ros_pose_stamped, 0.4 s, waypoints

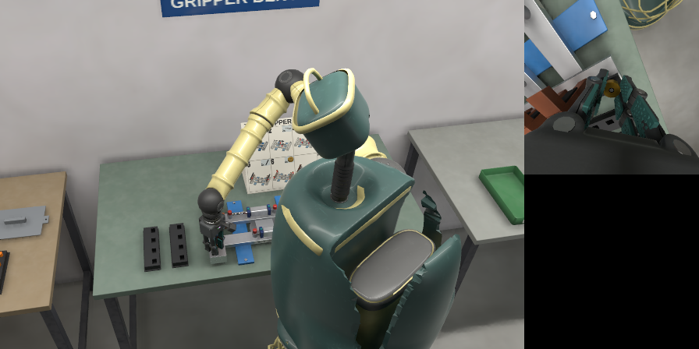R 519 33 92, 1 -1 -100, -21 98 -1, 23. Base. Camera -453 759 1568, 52 -51 -68, -69 -72 2
pose: {position: {x: 0.5191, y: 0.0332, z: 0.0921}, orientation: {x: -0.103, y: 0.995, z: -0.004, w: 0.004}}
gripper: {position: 0.0229}
base: {forward: 0.0000, left: 0.0000, turn_left: 0.000}

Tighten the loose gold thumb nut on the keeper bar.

pose: {position: {x: 0.5191, y: 0.0332, z: 0.0923}, orientation: {x: 0.306, y: 0.952, z: 0.002, w: 0.005}}
gripper: {position: 0.0148}
